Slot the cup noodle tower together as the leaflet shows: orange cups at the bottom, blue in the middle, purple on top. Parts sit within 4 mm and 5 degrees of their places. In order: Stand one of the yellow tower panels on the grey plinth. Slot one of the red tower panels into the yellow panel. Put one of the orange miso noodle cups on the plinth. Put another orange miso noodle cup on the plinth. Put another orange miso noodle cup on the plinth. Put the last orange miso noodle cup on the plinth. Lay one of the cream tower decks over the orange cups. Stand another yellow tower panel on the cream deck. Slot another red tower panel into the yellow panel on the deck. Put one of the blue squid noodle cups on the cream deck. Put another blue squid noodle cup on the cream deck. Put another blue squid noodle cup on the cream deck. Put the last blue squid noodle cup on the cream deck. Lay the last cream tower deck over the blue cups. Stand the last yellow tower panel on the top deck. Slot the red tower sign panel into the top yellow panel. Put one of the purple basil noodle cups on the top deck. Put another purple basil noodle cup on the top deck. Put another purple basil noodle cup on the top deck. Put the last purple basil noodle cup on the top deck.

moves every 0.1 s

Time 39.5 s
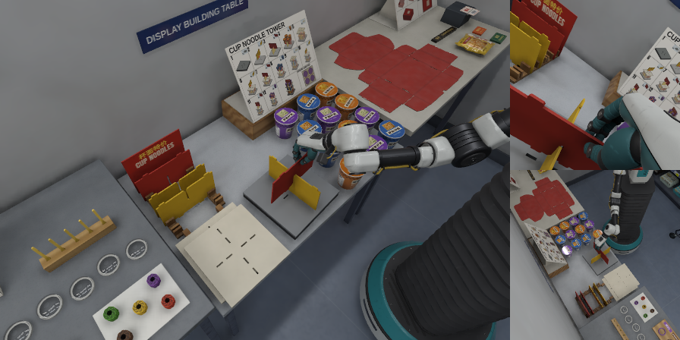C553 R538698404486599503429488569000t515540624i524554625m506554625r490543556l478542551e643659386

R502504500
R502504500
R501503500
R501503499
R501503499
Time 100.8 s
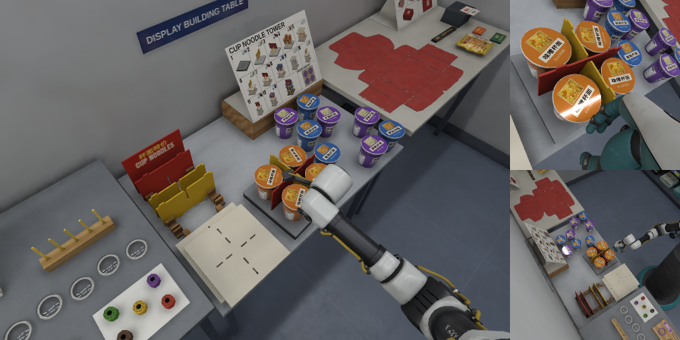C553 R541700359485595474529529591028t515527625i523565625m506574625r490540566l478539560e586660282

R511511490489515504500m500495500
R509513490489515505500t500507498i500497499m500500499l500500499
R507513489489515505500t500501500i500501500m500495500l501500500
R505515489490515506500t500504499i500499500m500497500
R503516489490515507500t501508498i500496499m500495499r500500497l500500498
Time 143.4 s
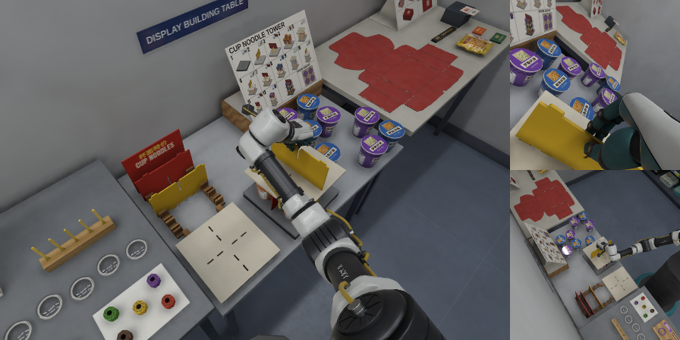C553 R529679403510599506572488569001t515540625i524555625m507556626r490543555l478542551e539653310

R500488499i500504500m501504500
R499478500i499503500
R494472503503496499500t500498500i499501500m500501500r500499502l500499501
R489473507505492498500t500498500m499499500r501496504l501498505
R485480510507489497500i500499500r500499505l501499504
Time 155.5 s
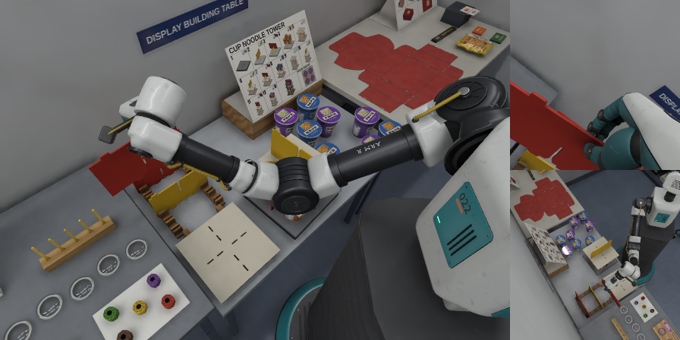C553 R437636374490599511430485570000t515539624i523553625m506553625r490543556l478542551e522636338

B445480500
B442479500
B440479500
B440479500
B439478500
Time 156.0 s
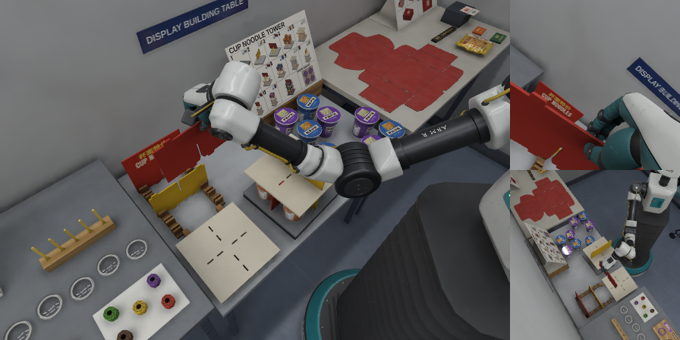C553 R467635383490599511430485570000t515539624i523553625m506553625r490543556l478542551e554635347

B439478499
B439479499
B440479500
B442479500
B445480500
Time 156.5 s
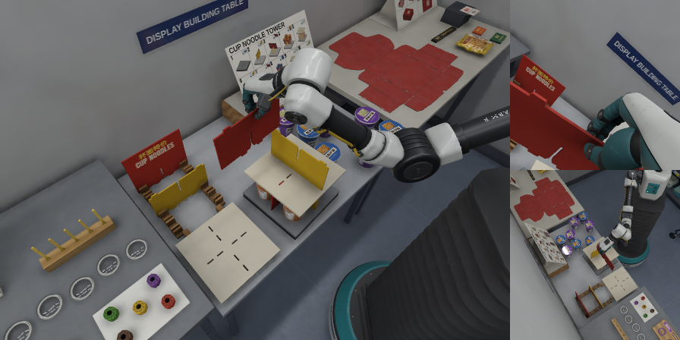C553 R504635394490599511430485570000t515539624i523553625m506553625r490543556l478542551e588635358

B448482500
B452483500
B456484499
B461486499
B466488500
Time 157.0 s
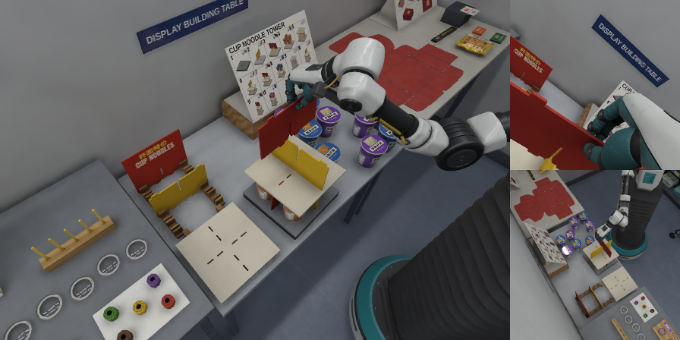C553 R529635401490599511430485570000t515539624i523553625m506553625r490543556l478542551e614635365

B471490500
B476492500
B482494500
B489496500
hold
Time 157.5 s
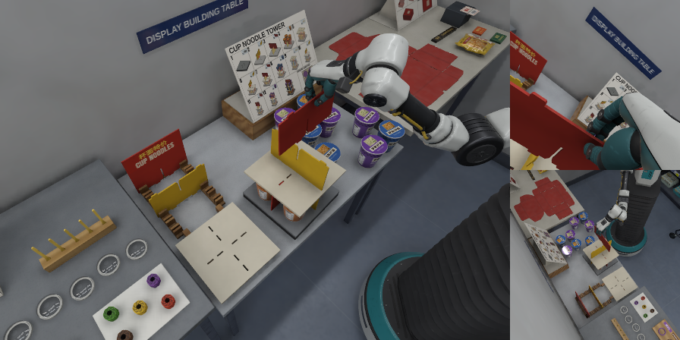C553 R539635404490599511430485570000t515539624i523553625m506553625r490543556l478542551e626635369

hold
hold
hold
hold
hold
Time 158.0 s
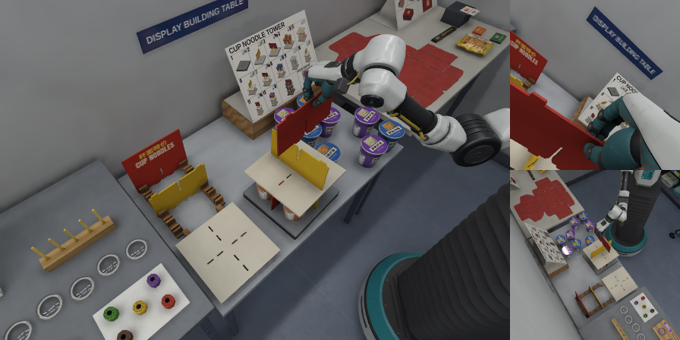C553 R539635404490599511430485570000t515539624i523553625m506553625r490543556l478542551e626635369

R502508499500499502500
R500519498499498504500
R499526498499497504500
R500526499500497504500
R501525499500499503500
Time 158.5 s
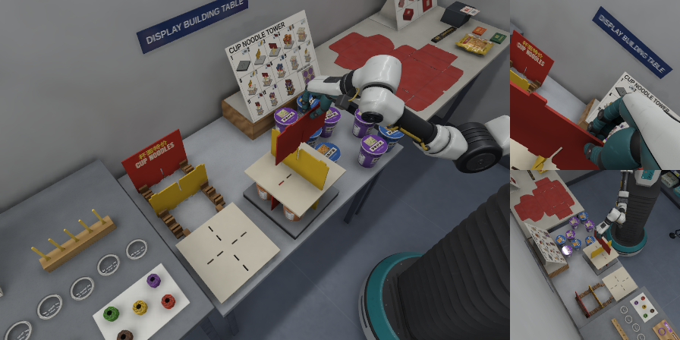C553 R538648404484598510428482567000t515539624i523553625m506553625r490543556l478542551e631643369

R502523499
R501524499500500501500
R501527499
R501522500
R501516500
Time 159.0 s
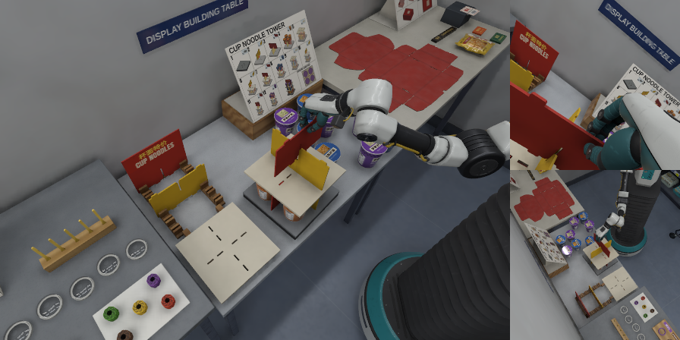C553 R538661404483598509429481568000t515539624i523553625m506553625r490543556l478542551e637649370

R501507499
R501501498
hold
hold
R501498499
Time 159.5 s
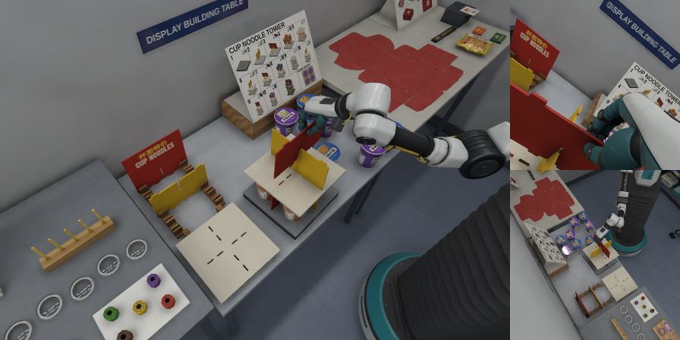C553 R538663404483598509429481568000t515539624i523553625m506553625r490543556l478542551e637649370

R501500499
R501502499
R500504499
R500504499
R501504499
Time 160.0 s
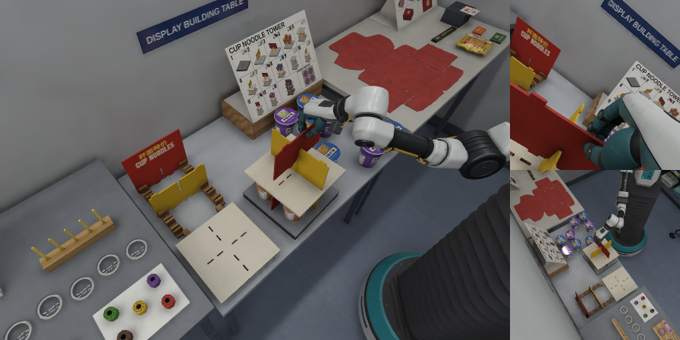C553 R538665404483598509429481567000t515539624i523553625m506553625r490543556l478542551e638650370

R502504499
R501504499
R501503499
R501503499
R501504499
